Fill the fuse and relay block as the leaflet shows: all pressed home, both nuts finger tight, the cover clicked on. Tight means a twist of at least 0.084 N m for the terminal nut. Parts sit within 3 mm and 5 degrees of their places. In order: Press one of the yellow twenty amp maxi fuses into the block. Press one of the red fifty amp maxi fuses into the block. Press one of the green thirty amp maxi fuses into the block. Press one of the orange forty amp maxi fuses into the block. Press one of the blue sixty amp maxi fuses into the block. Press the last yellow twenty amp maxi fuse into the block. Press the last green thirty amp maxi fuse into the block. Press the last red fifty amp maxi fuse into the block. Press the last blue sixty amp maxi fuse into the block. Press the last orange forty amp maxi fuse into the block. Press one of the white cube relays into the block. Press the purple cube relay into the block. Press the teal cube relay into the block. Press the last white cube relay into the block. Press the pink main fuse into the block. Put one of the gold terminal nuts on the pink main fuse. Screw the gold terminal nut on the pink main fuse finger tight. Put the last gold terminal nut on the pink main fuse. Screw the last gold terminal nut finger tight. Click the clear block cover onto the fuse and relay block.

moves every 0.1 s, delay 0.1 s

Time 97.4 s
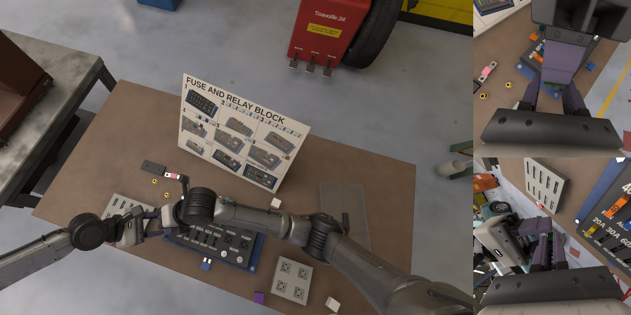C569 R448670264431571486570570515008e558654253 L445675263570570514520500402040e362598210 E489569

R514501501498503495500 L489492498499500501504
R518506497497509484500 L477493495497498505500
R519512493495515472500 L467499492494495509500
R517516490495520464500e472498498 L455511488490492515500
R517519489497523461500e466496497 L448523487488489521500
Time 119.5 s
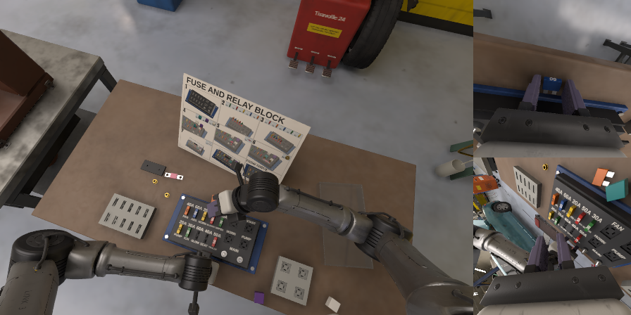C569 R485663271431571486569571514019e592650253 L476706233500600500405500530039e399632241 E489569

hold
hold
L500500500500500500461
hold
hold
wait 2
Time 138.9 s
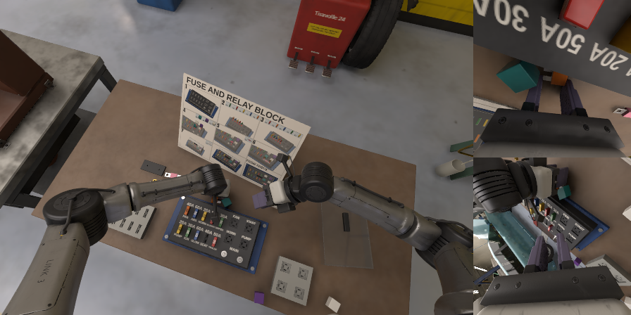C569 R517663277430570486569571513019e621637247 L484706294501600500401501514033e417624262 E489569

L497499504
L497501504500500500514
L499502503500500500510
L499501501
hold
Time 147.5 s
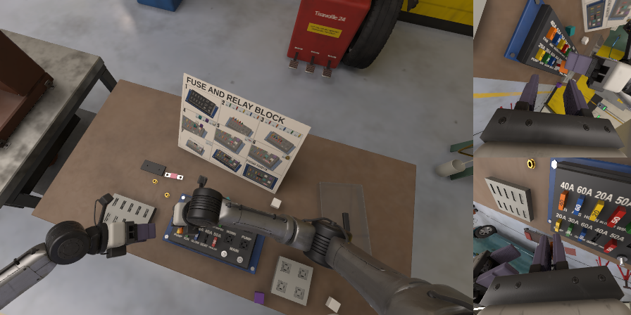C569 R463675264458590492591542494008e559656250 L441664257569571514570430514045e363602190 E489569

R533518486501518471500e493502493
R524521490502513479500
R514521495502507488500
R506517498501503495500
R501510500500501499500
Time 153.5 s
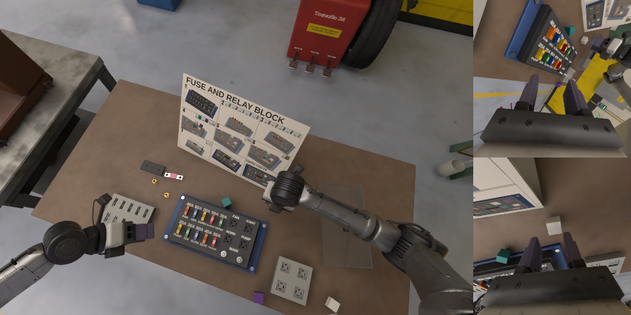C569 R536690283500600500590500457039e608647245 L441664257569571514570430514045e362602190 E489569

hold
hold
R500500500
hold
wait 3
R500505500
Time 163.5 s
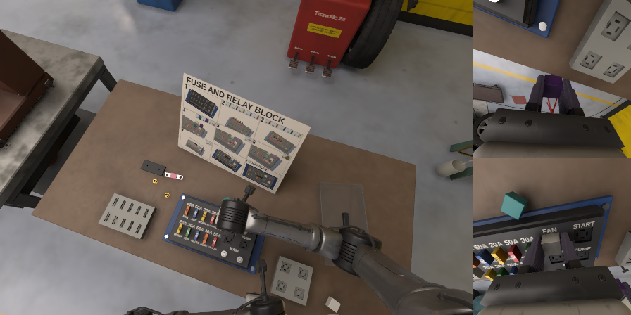C569 R499692265500600500595500468036e578657245 L519691212500600500599500486027e440661197 E489569

R500496500
R500488500
R508479503500496500500
R523474507500489500500e522491516
R541474512500480500500e540483522 L500496502
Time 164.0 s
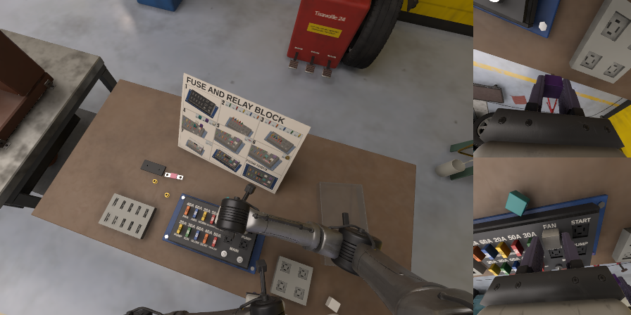C569 R500687266500600500595500470035e578656246 L519691211499600500599501486027e440661197 E489569

R556477516500473500500e556475523 L501490505
R563479519499470500500e565467521 L499487517500502500500
R566480520499469499500 L496488535500504500500
R562481520500470499500 L493490553500506500500
R554483517500473500500 L491492564500507500500e496493543
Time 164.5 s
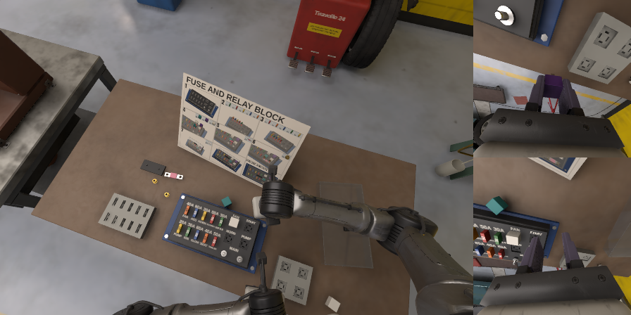C569 R531674275500600500598500521035e613638258 L517686222500600500598500483027e440661206 E489569

R542487512499480500500 L490492567501507500500e495490547
R528491508500487500500 L490492567501507500500e495488545
R514496504500492500500 L491495561500507500500e496488539
R505499502 L493499550500505500500
L495505534501503500500
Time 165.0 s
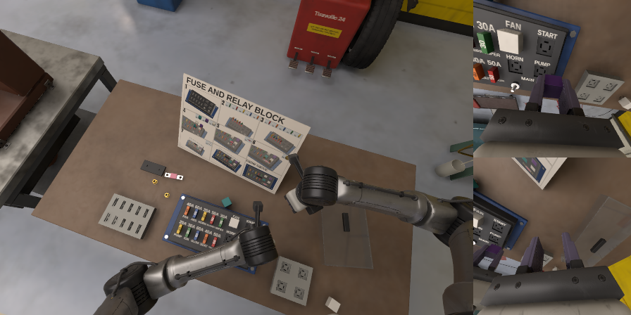C569 R547669280500600500588500548035e626626258 L513683255500600500595500470027e439655228 E489569

L497511517501502500500
R500500499 L499512505
hold
hold
hold
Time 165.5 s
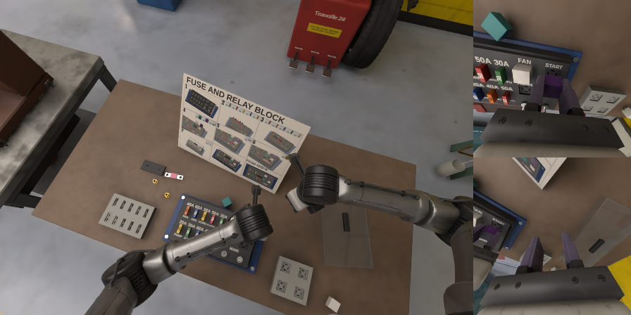C569 R548669280500600500588500547035e626626259 L512686261500600501595500468027e438654229 E489569

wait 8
R500501500
hold
hold
hold
L500504500499500500500
L499509500
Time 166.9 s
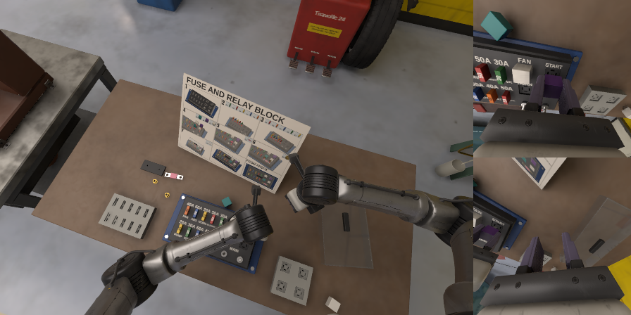C569 R548669280500600500588500547035e626626258 L512686261500600501595500468027e438654229 E489569

L499511500
L500510500
hold
L499503500
hold
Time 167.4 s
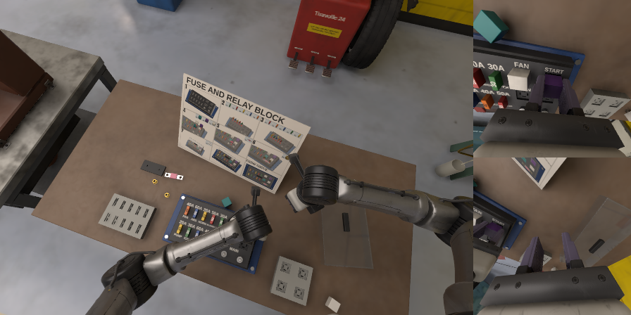C569 R548669280500600500588500547035e626626258 L512690261500600500595500468027e438655228 E489569

hold
L500505500
L500508500500500500500
L500510500
L499511500
L499510500
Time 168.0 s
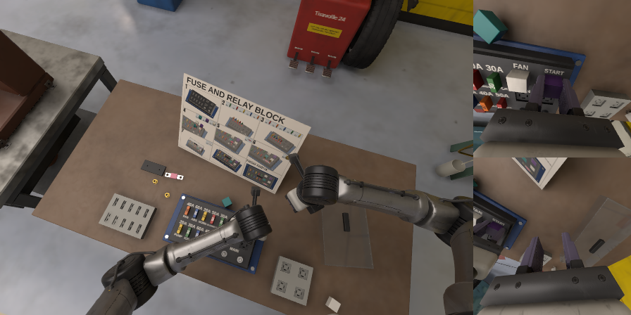C569 R548669280500600500588500547035e626626258 L512692261500600500595500468027e438655228 E489569

hold
hold
L500503500
L500500500
L500499500
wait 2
L500499500500500500515
L500499500500500500508
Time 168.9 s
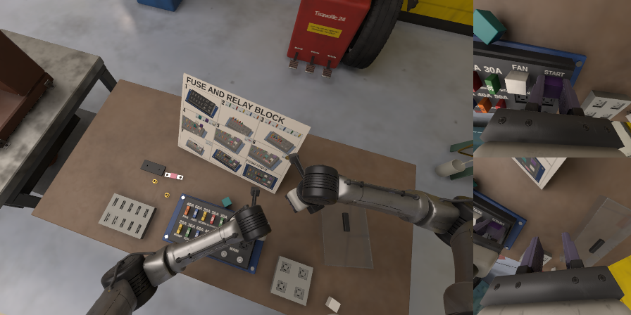C569 R548669280500600500588500547035e626626258 L512692261500600500595499468027e438655228 E489569

hold
hold
R498499500 L500496500
R494497501 L499489500
R483499502500500500504 L490481500
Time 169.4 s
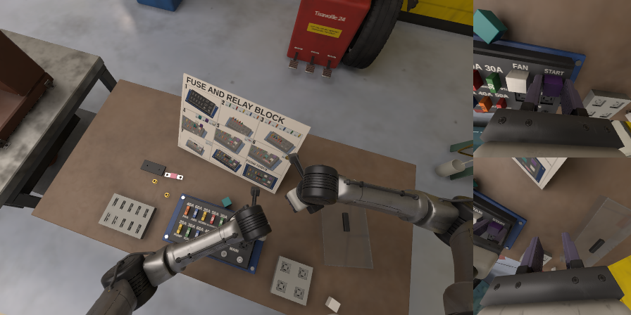C569 R547669280500600500588500547035e626626259 L512691261500600500595499468035e438655228 E489569

R469507504 L474476499
R455515506500501500500 L455477497e460493497
R446519507 L440483496
R442520507500501500504 L432487497
R442520507500500500497 L431488496
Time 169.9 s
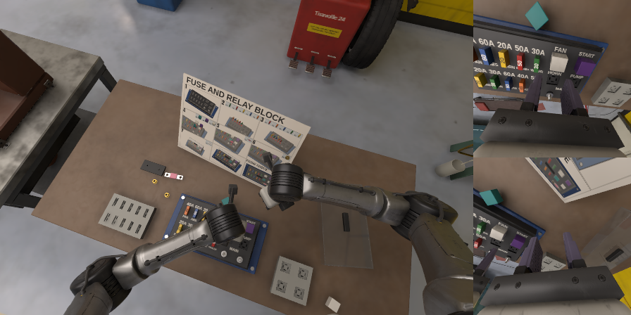C569 R524675283500600500589500546039e603639265 L488679260501600500595500468035e416650224 E489569

R442521507 L431488495
R442521508 L432488496
R446520507501501500500 L431488496
R453519506e455505505 L431488496
R467519504e468502503 L434489496
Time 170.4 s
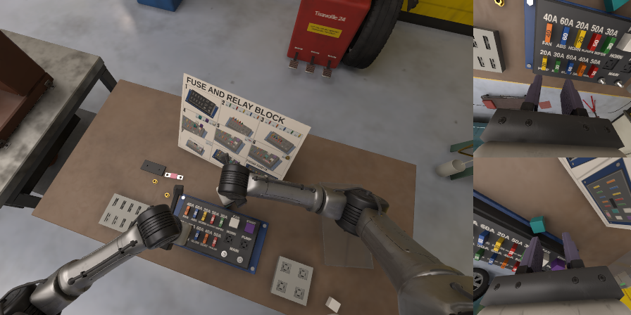C569 R496686287501600500589499546036e575646269 L452673258501600500595499468035e386635211 E489569

R483517503500500501500 L440489497
R496512501 L452491497
R501506500 L467494498
L482497499
L493499500
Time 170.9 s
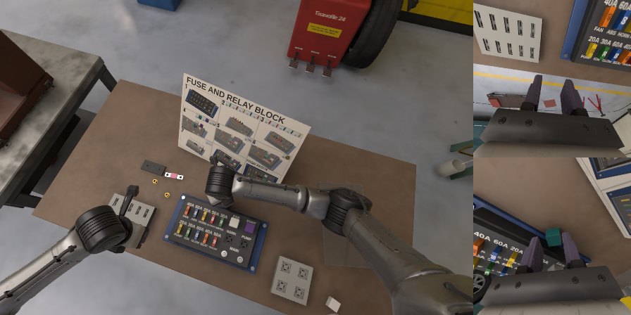C569 R491691287500600500589500546036e571647269 L430669257501600500595499468035e371618200 E489569

hold
R500500500
hold
hold
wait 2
R500504500
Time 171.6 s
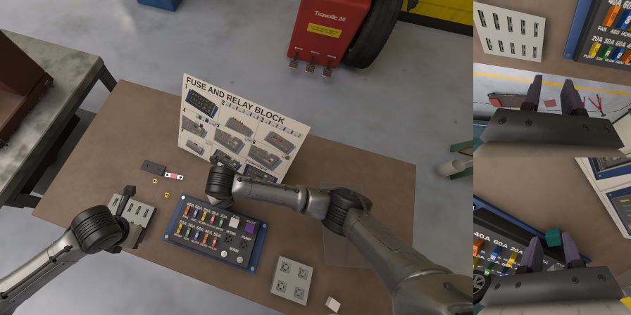C569 R491691287500600500589500546036e571647269 L430669257501600500595499468035e371618200 E489569

R500510500
R500515499
R500517499
R500515500
R501512500
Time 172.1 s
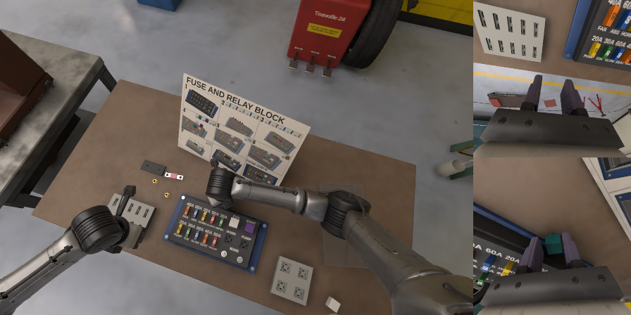C569 R491698287500600500589500546036e570648267 L430669257500600500595499468035e371618200 E489569

R501507500
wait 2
R500499500500500500464
hold
R500500500
hold
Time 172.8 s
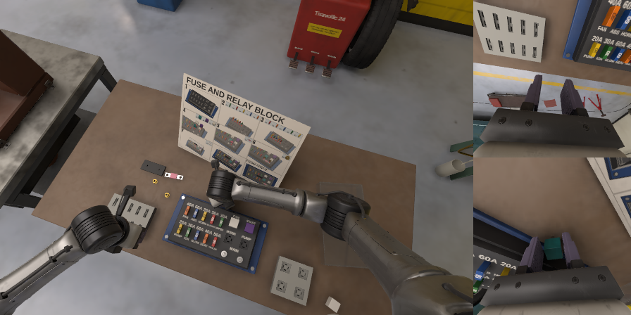C569 R491700287500600500589500546035e570648266 L430669257501600500595499468035e371618200 E489569

hold
hold
hold
hold
R500493500
R500484500
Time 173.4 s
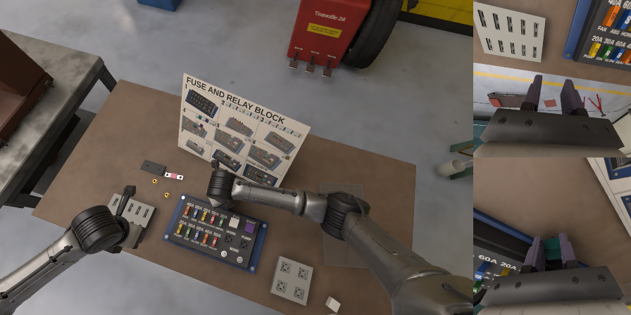C569 R491699287500600500589500546027e570648266 L430669256500600500595499468035e371618200 E489569

R500471501
R500461499500502500500
R500456494500508500500
R502458486499516500500e500501499
R505471466499527500500e501511483
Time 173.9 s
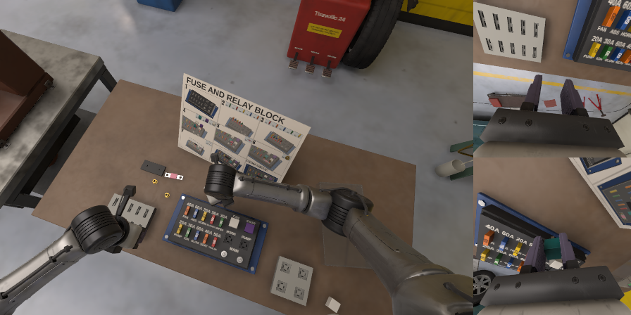C569 R492680284500600500594500535027e571647268 L430669257501600500595499468035e371618200 E489569

R509486450500535500500e506514475
R510498441500538500500e510511478
R510504446500535500500e511507485
R507512462499527499500e509508483
R504520476499519500500e506508480
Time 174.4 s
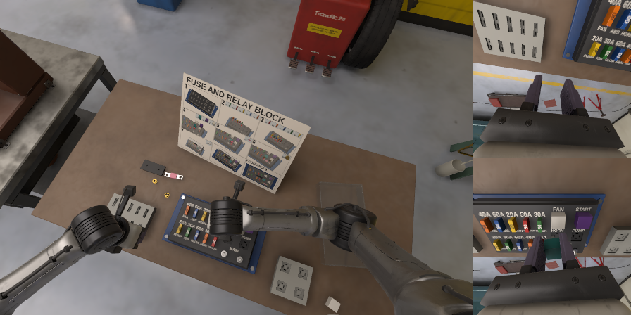C569 R496678260500600500597500477027e575652258 L430669257501600500595499468035e371618200 E489569

R501521488499511500500
R501518496500504500500
R500510500
R500503500
hold
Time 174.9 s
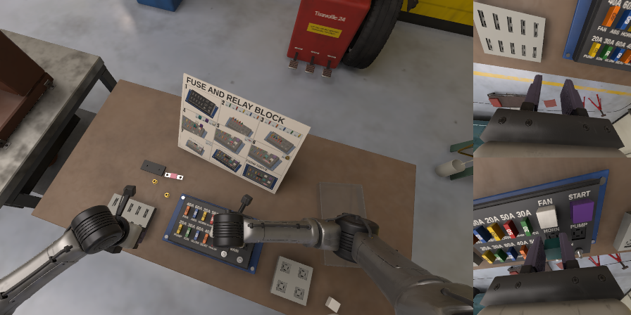C569 R497686257500600500595500468027e577654253 L430669257501600500595499468035e371618200 E489569

hold
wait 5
R500505500
R500509500
R500511500
R500509500
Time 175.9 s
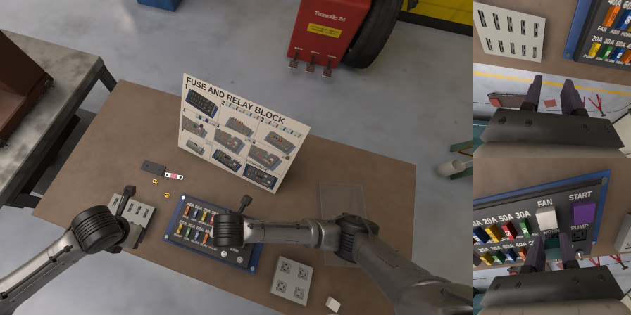C569 R497688257500600500595500468027e577654253 L430669256501600500595499468035e371618200 E489569

R500506500
hold
hold
hold
R500505500
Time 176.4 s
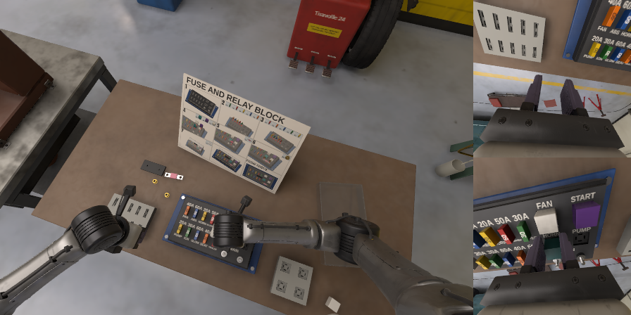C569 R497690257500600500595500468027e577654252 L430669257501600500595499468035e371618200 E489569

R500508500
R500510500
R500511500
R500510500
hold
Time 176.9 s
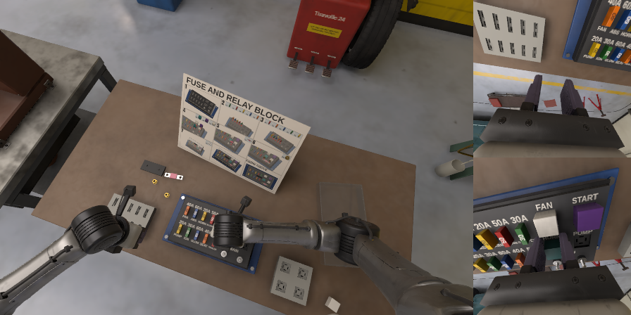C569 R496691257500600499595500468027e577654252 L430669257501600500595499468035e371618200 E489569

hold
R500504500
R500500500
R500499500
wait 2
R500499500500500500515
R500499500500500500508
hold
